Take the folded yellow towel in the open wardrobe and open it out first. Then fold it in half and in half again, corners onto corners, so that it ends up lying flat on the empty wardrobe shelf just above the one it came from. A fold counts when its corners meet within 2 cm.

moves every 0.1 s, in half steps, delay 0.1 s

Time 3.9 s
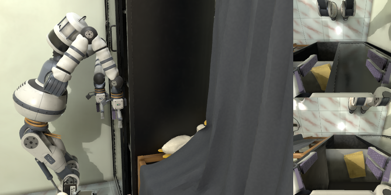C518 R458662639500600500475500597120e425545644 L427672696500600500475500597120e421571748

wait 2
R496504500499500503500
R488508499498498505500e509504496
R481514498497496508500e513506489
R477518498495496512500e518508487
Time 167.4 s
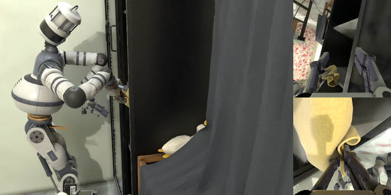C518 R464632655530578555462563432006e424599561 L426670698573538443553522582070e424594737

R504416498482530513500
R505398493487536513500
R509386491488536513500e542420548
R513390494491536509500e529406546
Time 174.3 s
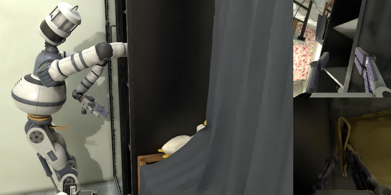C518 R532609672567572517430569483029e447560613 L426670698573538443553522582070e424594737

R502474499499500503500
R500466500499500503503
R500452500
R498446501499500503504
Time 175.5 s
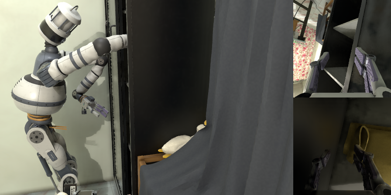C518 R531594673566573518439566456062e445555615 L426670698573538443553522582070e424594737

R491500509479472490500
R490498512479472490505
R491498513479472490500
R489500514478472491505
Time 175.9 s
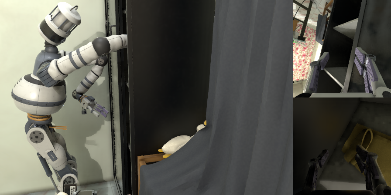C518 R529593675567571521455562436073e444555613 L426670698573538443553522582070e424594737

R489500514478470491500
R488498517478470491506
R489498519479470490500
R486500521479472490505
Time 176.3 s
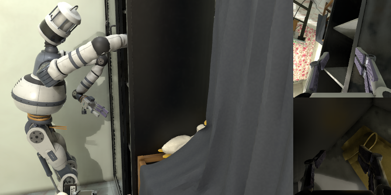C518 R527593678567570524473553420085e444554613 L426670698573538443553522582070e424594737

R486500521479472493500e501506497
R487500520480474492500e503504501
R493502513487482496500
hold
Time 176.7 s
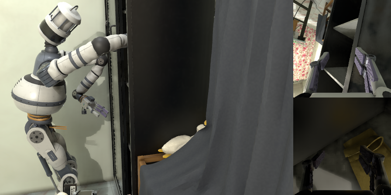C518 R525593682567569527492542410090e444554613 L426670698572538443553522582070e424594737

hold
hold
R500500500
R500502496506506499497
R497504486515514499500
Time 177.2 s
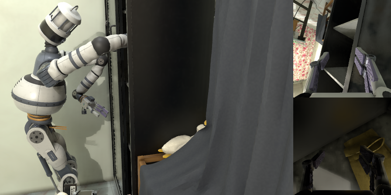C518 R524593682567570527494541409090e444554613 L426670698573538443553522582070e424594737

R496506478524522499494
R495506476529524499500
R495508476527524500492
R496508475526524498500
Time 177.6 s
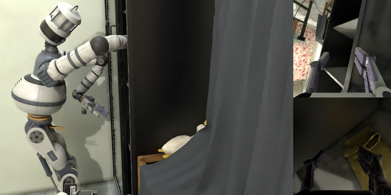C518 R524594678571565528483553417084e443553608 L426670698573538443553522582070e424594737

R496506475526526498497
R496508478526524498500e498508474
R496508478527524500497
R496508478527524500500
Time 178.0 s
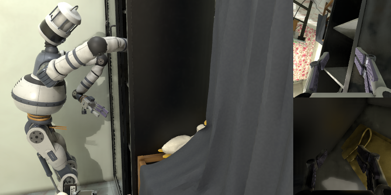C518 R523595673576559526471568432079e441553602 L426670698573538443553522582070e424594737

R496510475527526500497
R497508477526526498500
R496508478526526498500
R496506478526524498500
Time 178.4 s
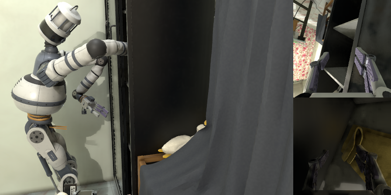C518 R522597669581554524461579452073e441555598 L426670698573538443553522582070e424594737

R496506478527524500495
R497508477527524500500
R497508477526526498497
R496508478526526498500
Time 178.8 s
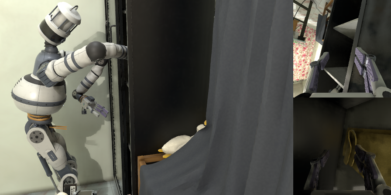C518 R521598664585550519455586475068e441557594 L426670698573538443553522582070e424594737

R497504481520520499500
R500504491511510499500
R501502497
hold
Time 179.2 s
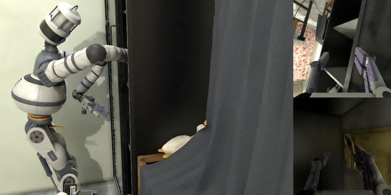C518 R521599660587547514454588493065e441559593 L426670698573538443553522582070e424594737

hold
R515510477498506501500e504514494
R530522458498512501500
R540526455500514500500
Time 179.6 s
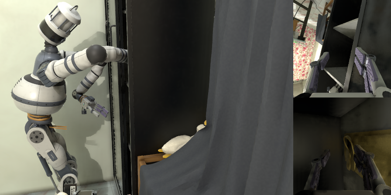C518 R523601658588547512453588494065e442560592 L426670698573538443553522582070e424594737

R538520470500514500500
R537510488500510500500
R535506503498506501500
R534504514
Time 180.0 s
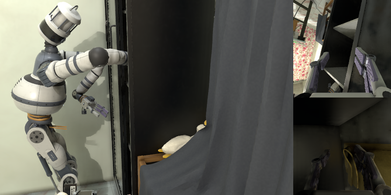C518 R530604653588547505453588498065e444563594 L426670698573538443553522582070e424594737

R533502521
R527500527500498500500
R521494530502496499500
R514492533502492499500
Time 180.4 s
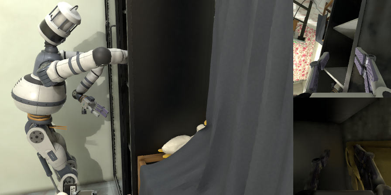C518 R537605657588548504452588497065e446564601 L426670698573538443553522582070e424594737

R512490537500492500500
R513490540498492501500
R515490539499492503500
R518492540500490504500
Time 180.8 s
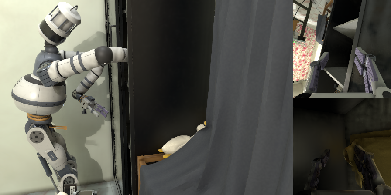C518 R540603664587548509452588495065e447564606 L426670698573538443553522582070e424594737

R520492539502490504500
R522494540499490503500
R528498538499490503500
R529500537500492504500
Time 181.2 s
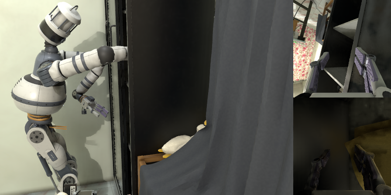C518 R544602672585551514450586491065e448565614 L426670698573538443553522582070e424594737

R528498533500492504500
R515484526499492507500
R501468515496492511505
R486456507492490511500
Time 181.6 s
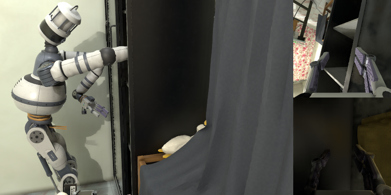C518 R548600678581555518446583488065e449568623 L426670698573538443553522582070e424594737

R472458507487484511515e498484501
R455466504481478512500
R440476501477474512522
R420484500473474509500
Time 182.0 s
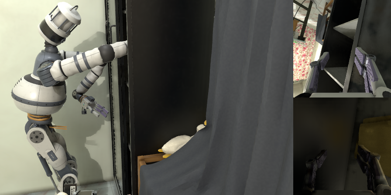C518 R541592679574563522442577473083e448564623 L426670698572538443553522582070e424594737

R411490497475474508500
R436496498483482506500
R474500497
hold
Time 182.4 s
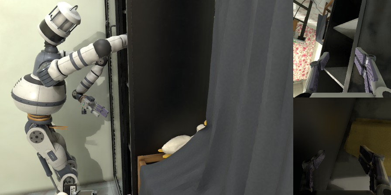C518 R527590679569569523445570454090e445557614 L426670698573538443553522582070e424594737

hold
hold
R505506506489492496500
R514514511480482492500
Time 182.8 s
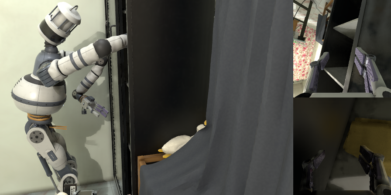C518 R528590679568570523445569453090e445557614 L426670698573538443553522582070e424594737

R519518515475476490500
R519518515475474490500
R519516515477474489500e509520518
R518518513477476489500
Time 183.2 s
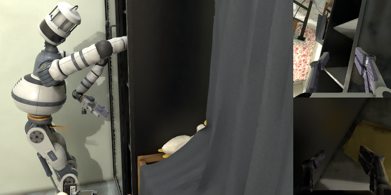C518 R531594682569569522459563434090e446559618 L426670698573538443553522582070e424594737

R519518515476476487500
R519518515474474488500
R519516515474474488500
R520518513477476489500
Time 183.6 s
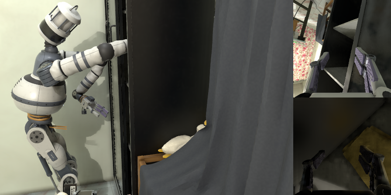C518 R535597685570568523476552418090e448562622 L426670698573538443553522582070e424594737

R520518513477476489500
R518518513477476489500
R519518515476476487500
R519516515476476487500
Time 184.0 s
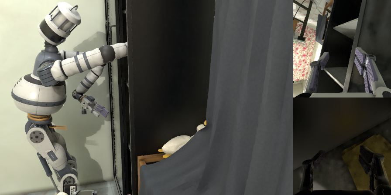C518 R539601688571566524495539408090e448566627 L426670698573538443553522582070e424594737

R519518515475474490500
R519518515475474490500
R519518515475476490500
R518516513479478488500
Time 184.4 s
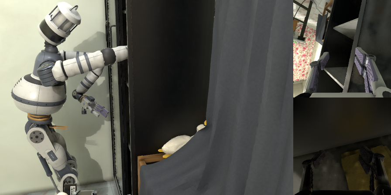C518 R542605691571566525514522403090e449570633 L426670698573538443553522582070e424594737

R511510508485486492500
R506504504494494496500
hold
hold
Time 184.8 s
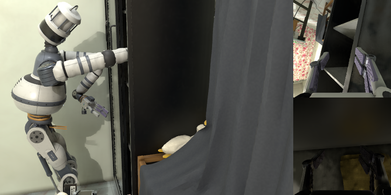C518 R544606692572565526523513404090e448573638 L426670698573538443553522582070e424594737

hold
R488500466490496494491
R476504434481490489481e512462389
R469510419476488487500
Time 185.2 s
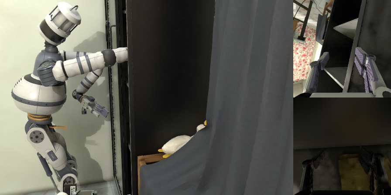C518 R543606689573564524525508403090e449572634 L426670698573538442553522582070e424594737

R472514436475486490475
R480518456476488492500
R486520471481490494500
R492522484489496496500
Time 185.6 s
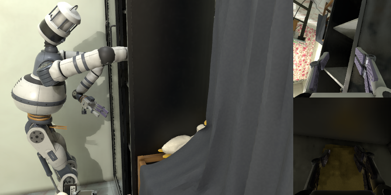C518 R538609677576561520533490406065e449566616 L426670698572538443553522582070e424594737

R494524492
R496518497
R499512498
hold
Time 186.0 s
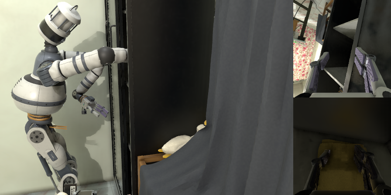C518 R537613675577561519534487407065e449566614 L426670698573538443553522582070e424594737

R499504498501502502500
R502502495500504500500
R503502492498506501500
R504502487498508501500
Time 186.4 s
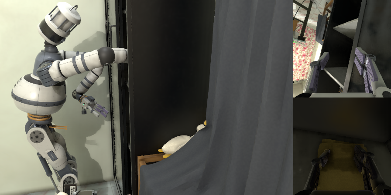C518 R537613675577561518532487406065e449566614 L426670698573538443553522582070e424594737

R504502487
R504502489500504500500
hold
hold
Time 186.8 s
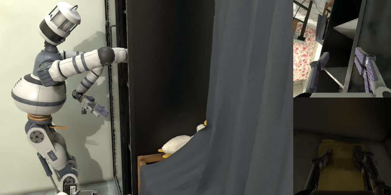C518 R538613673578561516529487405065e449566614 L426670698573538443553522582070e424594737

hold
R518504500
R532504502499502503500
R537506506e510528533
R533504508
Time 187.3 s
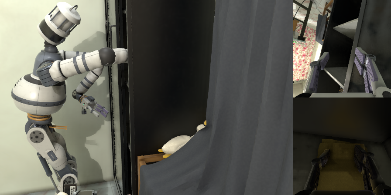C518 R542613673577562515529487405065e449567617 L426670698573538443553522582070e424594737

R527506504
R522502504
R518504504
R515504504
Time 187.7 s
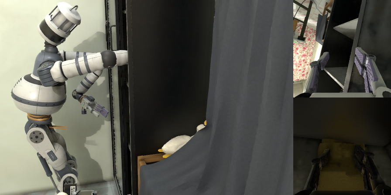C518 R547613674577562515529487405065e450571622 L426670698573538443553522582070e424594737

hold
hold
R503504501
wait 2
R505504502
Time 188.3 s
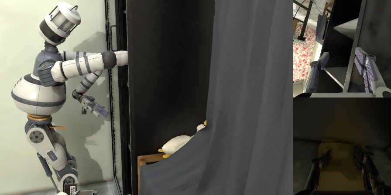C518 R548613675577562515528487405065e451573624 L426670698573538443553522582070e424594737

R508504503
R511506504
R510506502
hold
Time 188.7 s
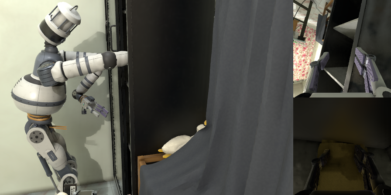C518 R549613675577562515529487405065e451573626 L426670698573538443553522582070e424594737

hold
R503506501
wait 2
R503496501
R503486501498500501504
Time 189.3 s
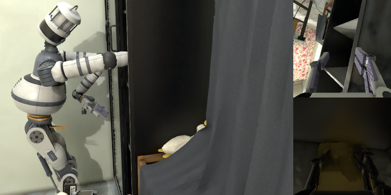C518 R550613675577562515529487405065e451574627 L426670698573538443553522582070e424594737

R501480502501500502500
R499480507505500502515
R495480521512500505500
R488482539515498508518
